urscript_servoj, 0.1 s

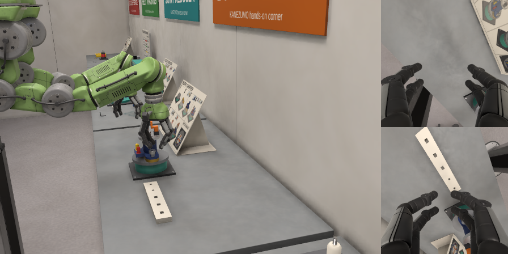R joints 2 -19 85 45 126 141 -27, 498 -211 192, 1 1 -100, -87 50 -1, 24, tips 18 -20 146, 18 20 146, -18 21 146, -18 -20 146. L joints 21 -21 77 54 127 140 -110, 455 338 158, 0 0 -100, 81 -58 0, 90, tips 18 53 147, 18 -53 147, -18 -52 147, -18 53 147. Torso joints 842. Base. Camera 304 -1471 645, 23 93 -30, 97 -25 -3
servoj([0.0420, -0.3306, 1.4785, 0.7770, 2.2049, 2.4586, -0.4678]) # right
rq_move(206) # right
set_thumb([0.018, -0.020, 0.146]) # right
set_index([0.018, 0.020, 0.146]) # right
set_middle([-0.018, 0.021, 0.146]) # right
set_ring([-0.018, -0.020, 0.146]) # right
servoj([0.3651, -0.3728, 1.3372, 0.9365, 2.2087, 2.4397, -1.9209]) # left
rq_move(73) # left
set_thumb([0.018, 0.053, 0.147]) # left
set_index([0.018, -0.053, 0.147]) # left
set_middle([-0.018, -0.052, 0.147]) # left
set_ring([-0.018, 0.053, 0.147]) # left
set_torso([0.842])
set_base([0.000, 0.000, 0.0000])

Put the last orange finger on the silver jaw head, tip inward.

servoj([0.1159, -0.5398, 1.5460, 0.9224, 2.1851, 2.4762, -0.5577]) # right
set_thumb([0.019, -0.020, 0.147]) # right
set_index([0.018, 0.019, 0.146]) # right
servoj([0.3638, -0.3707, 1.3531, 0.9258, 2.1969, 2.4544, -1.9307]) # left
set_middle([-0.018, -0.053, 0.147]) # left
set_ring([-0.018, 0.054, 0.147]) # left
set_torso([0.836])
